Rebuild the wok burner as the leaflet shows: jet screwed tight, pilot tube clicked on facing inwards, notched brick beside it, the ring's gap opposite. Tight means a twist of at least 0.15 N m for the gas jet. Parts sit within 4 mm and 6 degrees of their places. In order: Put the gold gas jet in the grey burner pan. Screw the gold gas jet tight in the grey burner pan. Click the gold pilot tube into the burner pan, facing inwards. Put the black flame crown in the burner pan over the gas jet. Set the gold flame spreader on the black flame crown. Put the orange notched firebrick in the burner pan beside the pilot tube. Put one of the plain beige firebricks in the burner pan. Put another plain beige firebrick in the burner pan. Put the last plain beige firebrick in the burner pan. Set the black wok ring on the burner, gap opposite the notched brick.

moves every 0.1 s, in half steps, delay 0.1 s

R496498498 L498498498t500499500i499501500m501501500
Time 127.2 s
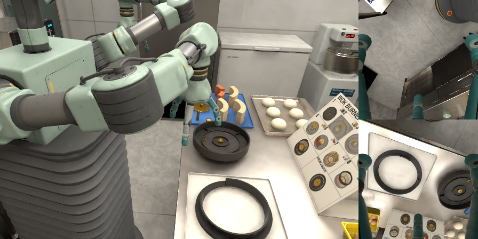C532 R512600402500600500527500596142t500418647i571541647m429541647e480547340 L445586537500600500473500404142t500582647i571459647m429459647e501533497

R483500472 Lt500495500i496503500m504503500
R463502429 Lt500494500i495503500m505503500
R442504387 L496496498t500488500i490506500m510506500
R432504364 Lt500490500i490505500m510505500
R428506360 Lt500492500i490505500m510505500
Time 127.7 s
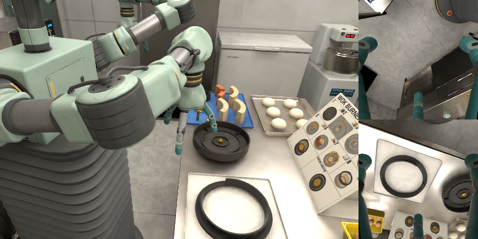C532 R505600388500600500527500596142t500418647i571541647m429541647e475548324 L445586537500600500473500404123t500569647i560466647m440466647e501533497

R428506362 Lt500495500i490505500m510505500
R428506364 Lt500495500i490506500m510506500
R428506366 Lt500494500i491506500m509506500
R430506364 Lt500493500i490506500m510506500
R428506364 Lt500492500i490506500m510506500
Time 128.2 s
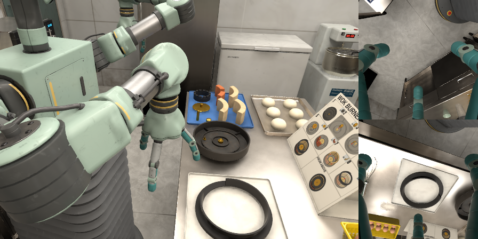C532 R492602363500600500527500596142t500418647i571541647m429541647e461550303 L445586537500600500473500404098t500561647i547473647m453473647e501533498

R430506362 Lt500492500i490506500m510506500
R428506364 Lt500491500i490506500m510506500
R443504391 Lt500491500i489506500m511506500
R463502435 Lt500491500i489506500m511506500
R485498475 Lt500488500i490506500m510506500
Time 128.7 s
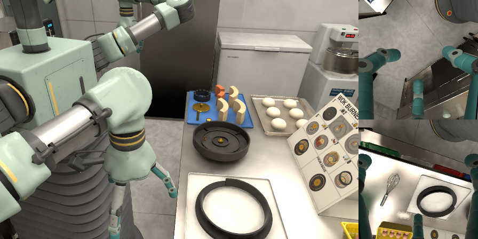C532 R478604335500600501527499596142t500418647i571541647m429541647e433553282 L445586536500600500473500404062t500546647i530483647m470483647e502533498

R498498496 Lt500488500i495503500m505503500
Lt500487500i496502500m504502500
Lt500496499i497501499m503501499
Lt500493498i488507496m512507496
Lt500495500i499500500m501500500
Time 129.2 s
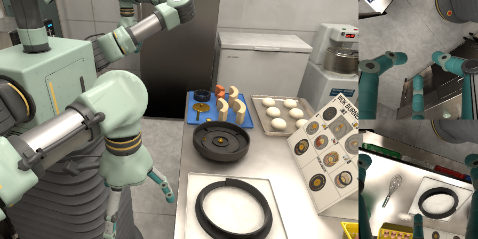C532 R478604334500600500527500596142t500418647i571541647m429541647e432553282 L445586537500600500473500404038t500532646i521488646m479488646e502533498

R496496498 L494496499t500494499i494504498m506504498
R494496499 L494496499t500499501i505497502m495497502
L494496499t500500501i504498501m496498501
R496496500
hold
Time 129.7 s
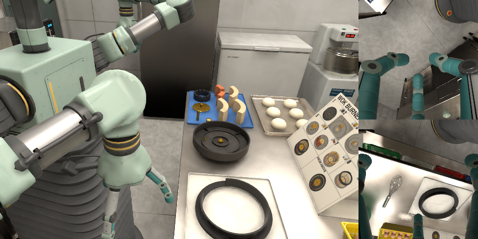C532 R478603334500600500527500596142t500418647i571541647m429541647e432553282 L445586536500600500473500404037t500528647i522487646m478487646e501533498

hold
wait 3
L496496500500500502500
L494494499500500504500
L490492499503500508500
L488490497503500510500
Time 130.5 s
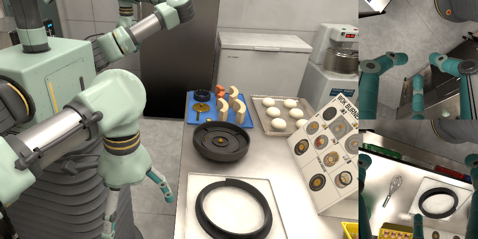C532 R478603334500600500527500596142t500418647i571541647m429541647e432553282 L444586536498600500473499404038t500528647i523487647m477487647e502533497

L486488497503500512500e515526492
L485486495503500514500e517532492
L483484496504500518500e521540492
L481480494504500522500e521540488
L479476492506502523500e523544488
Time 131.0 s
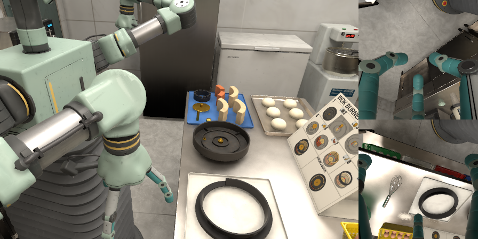C532 R478603334500600500527500596142t500418647i571541647m429541647e432553282 L441583536487599503473499404038t500528647i523487647m477487647e505539496

L479474490507502525500e523550488
L481472488507500527500e523556488
L480470486507500529500e523562488
L482466486507500533500e521564486
L482462482508500535500e521572488
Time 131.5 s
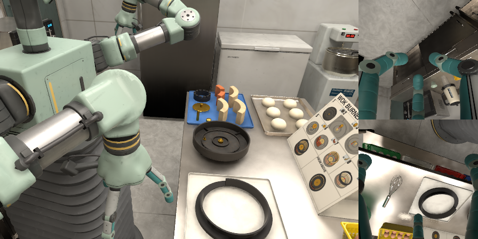C532 R478603334500600500527500596142t500418647i571541647m429541647e432553282 L437577533467594508473499404038t500528647i523487647m477487647e509550495

L486460479508500537500e521578486
L488458477508498539500e517584490
L491456475510498541500e515586486
L495454470510498543500e511590487
L499454466511498545500e507596487
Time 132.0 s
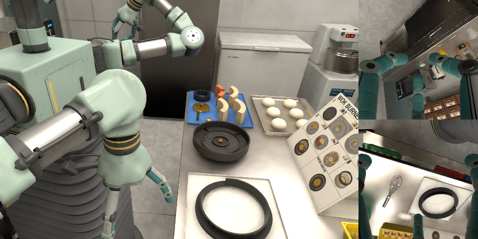C532 R478603334500600500527500596142t500418647i571541647m429541647e432553282 L434568529442580514474498403038t500528647i523487647m477487647e512566493

L504454461511496547500e503602488
L510452459511496549500e497608492
L516456454513496549500e491612493
L521458452513496551500e483610496
L527462447513494551500e478614498
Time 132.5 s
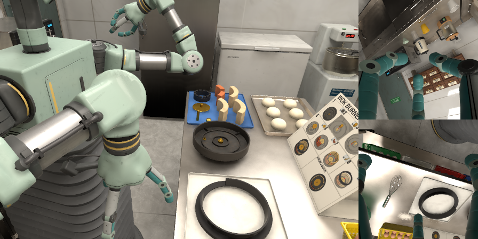C532 R478603334500600500527500596142t500418647i571541647m429541647e432553282 L436559521420557518477498403038t500528647i523487647m477487647e512583492

L532468442513494553500e470616497
L538474438515492553500e462618502
L542480434518494555500e452618503
L545490431518492555500e444616506
L547498429518492555500e436614506
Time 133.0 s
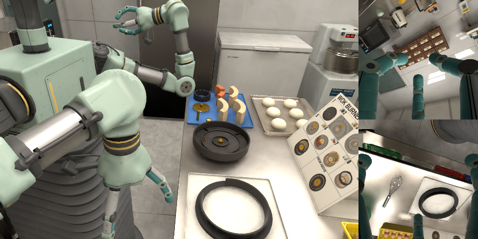C532 R478603334500600500527500596142t500418647i571541647m429541647e432553282 L444552507403516519481501402038t500528647i523487647m477487647e503612493

L549510427520492554500e427612509
L549520425520492554500e417608512
L547530423522492556500e409604515
L542540421522492556500e401598518
L538552420523494554500e393590519
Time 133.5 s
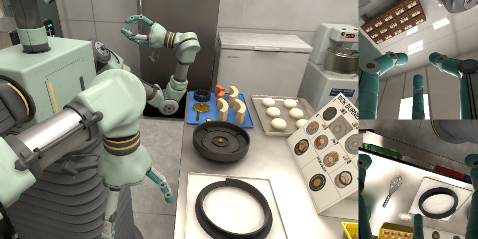C532 R478603334500600500527500596142t500418647i571541647m429541647e432553282 L455555491404474513484509402038t500528647i523487647m477487647e486634496

L532560418523494554500e386582521
L526568417524490556500e380572526
L523574411522480558500e375560535
L524578397520462558500e372544549
L534590374522434558500e374522565
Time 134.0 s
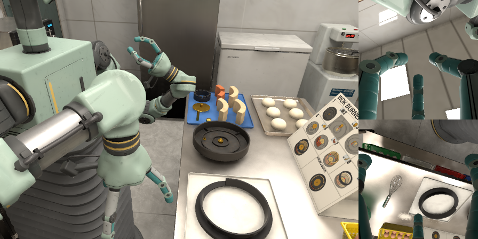C532 R478603334500600500527500596142t500418647i571541647m429541647e432553282 L462568472423436497489518402038t500527647i523487647m477487647e460649503

L547610351527400548500e382500582
L564640341537374526500e401478594
L575670344552366497500e433460595
L578702354569376467500e473448589
L561712363583414449500e521446568
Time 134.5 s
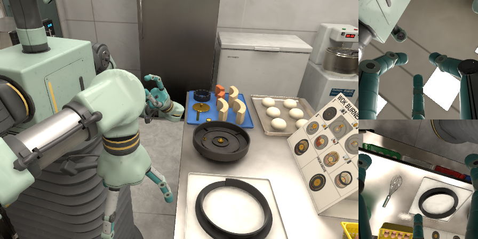C532 R478603334500600500527500596142t500418647i571541647m429541647e432553282 L474593442461431439549540423038t500527647i523487647m477487647e442648516

L528680379584466451500e568454535
R498498500 L496620398573514471500e599464502
L474566418563540492500e612472479
L465536433561548506500e613472469
L462528445563548510500e611470463
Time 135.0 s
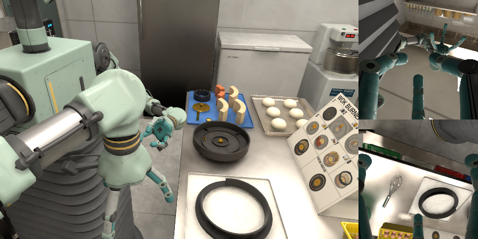C532 R478603334500600500527500596142t500418647i571541647m429541647e432553282 L476626416454484413566559454038t500527647i523487647m477487647e457639521

L468528457565542510500e607464461
L475530468569536505500e603460462
L484534478571528503500e597454462
L492536485572522499500e593450465
L501538492574514497500e587444465
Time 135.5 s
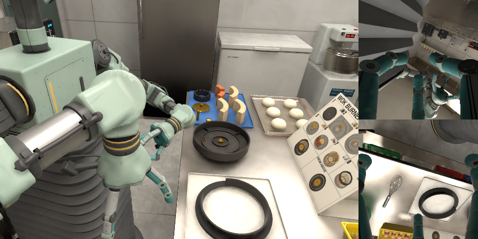C532 R478603334500600500527500596142t500418647i571541647m429541647e432553282 L470633410434517427553579470038t500527647i523487647m477487647e474633515

L510538499574508493500e583440468
L519536504571500489500e575436470
L527534509569494487500e569434471
L536532515567488483500e564432474
L542528520564484481500e558430474
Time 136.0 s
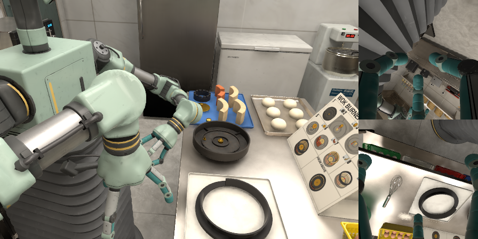C532 R478603334500600500527500596142t500418647i571541647m429541647e432553282 L474642410434553447557581511038t500527647i523487647m477487647e490621509

L547524523562480478500e554428477
L551518525558478478500e548430477
L555514527554474477500e542432480
L559510528548472475500e536434482
L559504530544470474500e533434485
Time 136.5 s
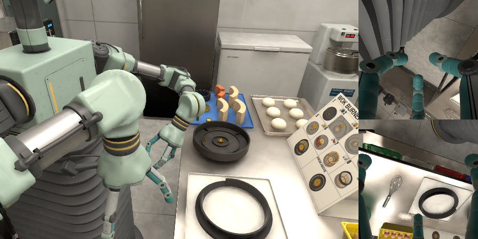C532 R478603334500600500527500596142t500418647i571541647m429541647e432553282 L486649416453583469563556554038t500527647i523487647m477487647e502604504

L559500530542470474500e529438487
L559496530538470474500e526438483
L557492530534470475500e521444488
L555490529528472475500e517444492
L551488527524472476500e515448488
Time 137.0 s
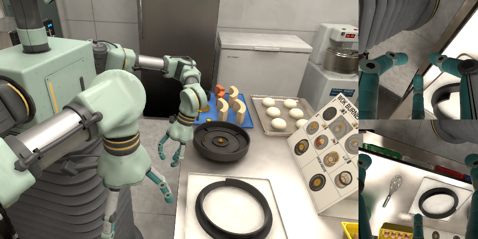C532 R478603334500600500527500596142t500418647i571541647m429541647e432553282 L499649423474595485555527579038t500527647i523487647m477487647e507592502

L549486525522474476500e513452491
L545486524520476478500e511458491
L540484522516478480500e509460491
L536484520514480482500
L530486519511482485500
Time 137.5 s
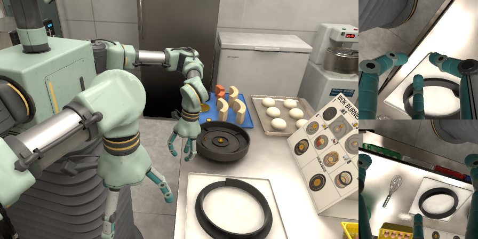C532 R478603334500600500527500596142t500418647i571541647m429541647e432553282 L510646428491599495543508590038t500527647i523487647m477487647e509582501

L526486516509486487500
L520490514507488489500
L515490511505492491500
L509492507503494494500
L504494504
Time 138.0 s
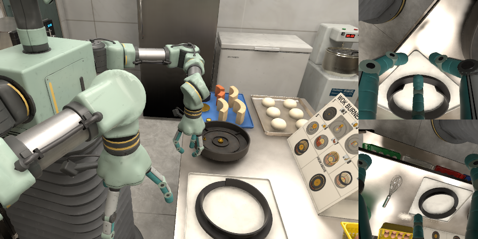C532 R478603334500600500527500596142t500418647i571541647m429541647e432553282 L514645431499600499536501593038t500527647i523487647m477487647e509579501

hold
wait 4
L500498502
hold
hold
L498498502
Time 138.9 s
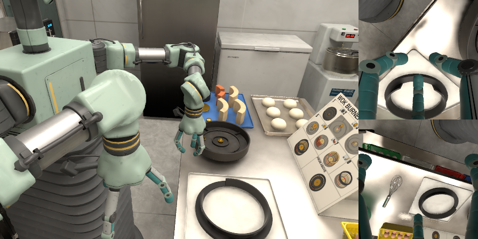C532 R478603334500600500527500596142t500418647i571541647m429541647e432553282 L515645431500600500535500594038t500527647i523487647m477487647e509579501

L498498502
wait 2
B501503501
B503510504
B506522508
B509534513
B512545517
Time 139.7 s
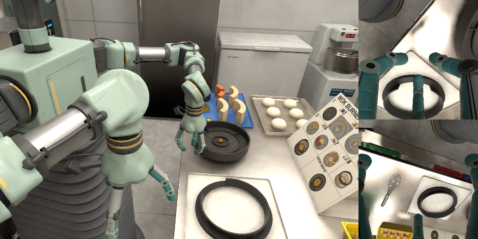C532 R481604339500600501525499597142t500418647i571541647m429541647e439553289 L517644436500600500534500594038t500527647i523487647m477487647e512579510

B515554521
B517561524
B518566525
B518568526
B518568526
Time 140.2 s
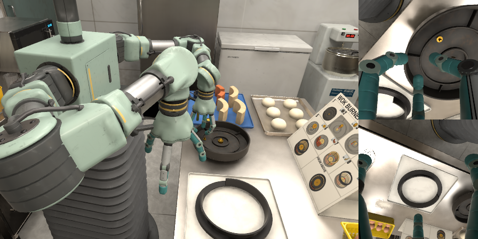C532 R501603369500600500519500598142t500418647i571541647m429541647e459553313 L530645469499600500527500596038t500527647i523487647m477487647e518579538

B517566526
B516561524
B514554521
B512545517
B510535513
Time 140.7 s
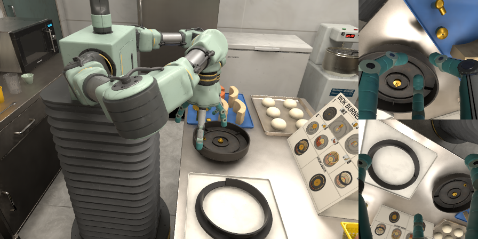C532 R522603410500600500510500600142t500418647i571541647m429541647e486553351 L541645512499600499519501598038t500527647i523487647m477487647e524579581

B507523509
B503511504
hold
hold
hold
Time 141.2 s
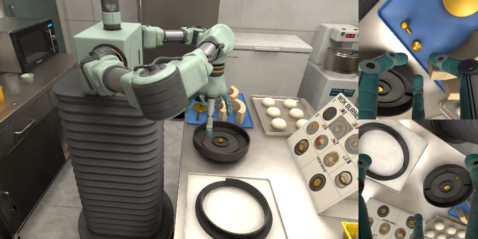C532 R526603419500600500508500600142t500418647i571541647m429541647e490553358 L543645521500600500517501599038t500527647i523487647m477487647e525579588

hold
hold
hold
hold
hold
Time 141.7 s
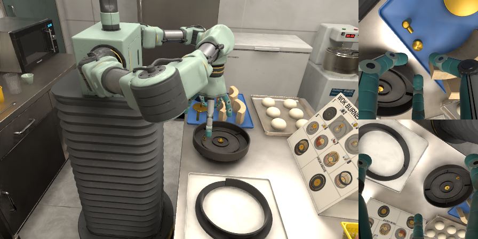C532 R526603419500600500508500600142t500418647i571541647m429541647e491553358 L544645521499600500517501599038t500527647i523487647m477487647e524579589

hold
hold
hold
hold
L498532500
L498564500
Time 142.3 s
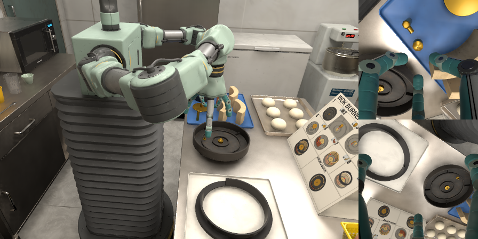C532 R526603418500600500508500600142t500418647i571541647m429541647e491553358 L543645521500600500517500599038t500527647i523487647m477487647e524580588

L498594500
L498598500
L498588500
L498574500500500498500
L498546502
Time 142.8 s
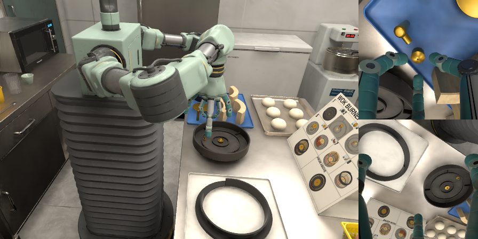C532 R526603418500600500508500600142t500418647i571541647m429541647e491553358 L544663521499600500517500599038t500527647i523487647m477487647e523591587

L498524502t500495499i496502500m504502500
Lt500487499i490506500m510506500
L498500500500498500500t500487500i490506500m510506500
Lt500494500i495503500m505503500
L498498500500500500500t500500498i496502497m504502497
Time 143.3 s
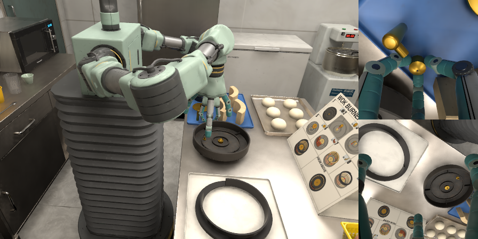C532 R526603418500600500508500600142t500418647i571541647m429541647e491553358 L544667521500600500516500599023t500518648i518490648m483490648e523594587

Lt500496496i491504494m508504494
Lt500493495i488506493m512506493
Li489506494m511505494
Lm510505495
hold
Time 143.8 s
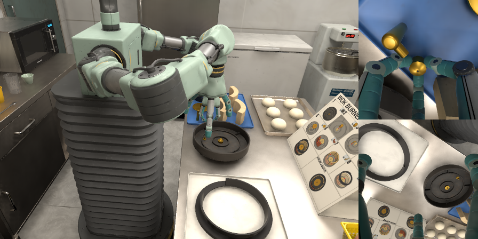C532 R526603418500600500508500600142t500418647i571541647m429541647e491553358 L544668521500600500517500599022t500518645i517491646m483491646e523594587

Li490505495
L498476498
L500438496
L503410474500496500500
L508404439500492500500
L512420400500486500500
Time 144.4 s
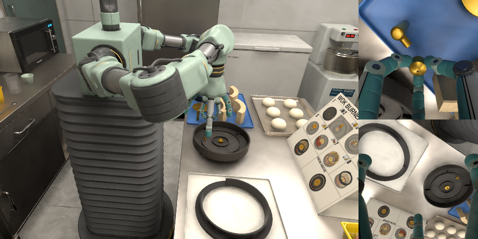C532 R526603419500600500508500600142t500418647i571541647m429541647e491553358 L544658519500600500516500599022t500518645i517491646m483491646e526588584

L520436375500484500500
L520456361500482500500e555484366
L522472355500482500500e546490361
L521490353500480498500
L521502351500480498500
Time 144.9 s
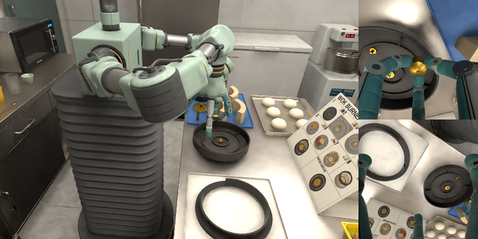C532 R526603418500600500508500600142t500418647i571541647m429541647e491553358 L548648492500600500504500600022t500518645i517491646m483491646e536584558

L518508378500484498500
L508506423
hold
hold
hold
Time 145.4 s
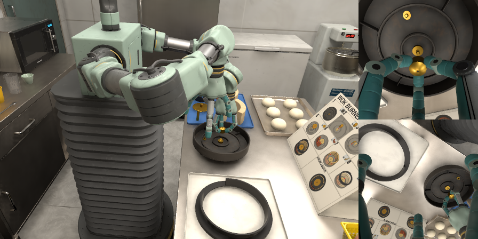C532 R526603418500600500508500600142t500418647i571541647m429541647e491553358 L551649473500600501495499600022t500518645i517491646m483491646e538586542

L498498504
L498502502
L498520502
L498538504498500500500
L499542506
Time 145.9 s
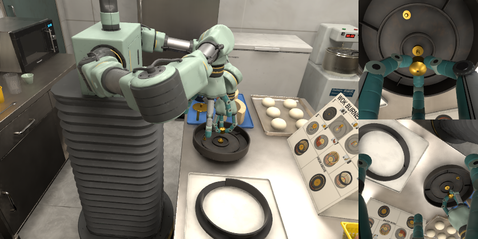C532 R526603418500600500508500600142t500418647i571541647m429541647e491553358 L551650473500600500495500600022t500518645i517491646m483491646e538587542

L499532506
L498524504
L498520502
L498520500
L498516500
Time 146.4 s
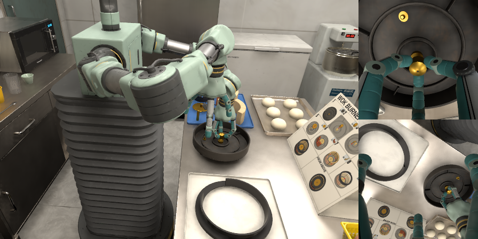C532 R526603418500600500508500600142t500418647i571541647m429541647e491553358 L551658474500600499495501600022t500518645i517491646m483491646e537592543

L496512502
hold
hold
hold
hold
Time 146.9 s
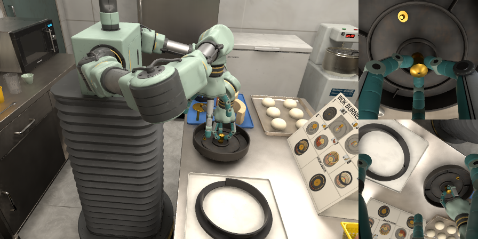C532 R525603418500600500508500600142t500418647i571541647m429541647e491553358 L552659473500600499495501600021t500518645i516492645m483491645e537593542

hold
L496506502i492503497m510504496
hold
L496502502
L496500502
hold
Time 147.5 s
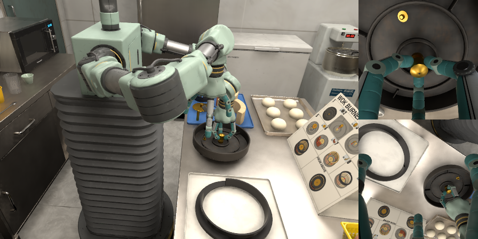C532 R526603418500600500508500600142t500418647i571541647m429541647e491553358 L552659473500600499495501600021t500518645i516492645m483491645e537593542

L496498504
L498498502
hold
L498496500
hold
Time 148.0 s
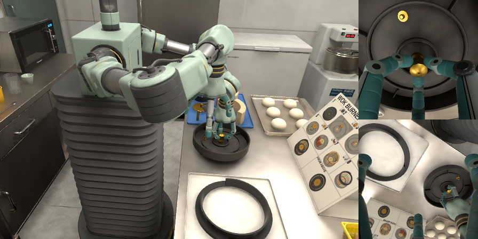C532 R526603418500600500508500600142t500418647i571541647m429541647e491553358 L552659473500600499495501600021t500518645i516492645m483491645e537593542

L496494498
L494494501i491502496m509505495
L494496501
L496500502
L498502502
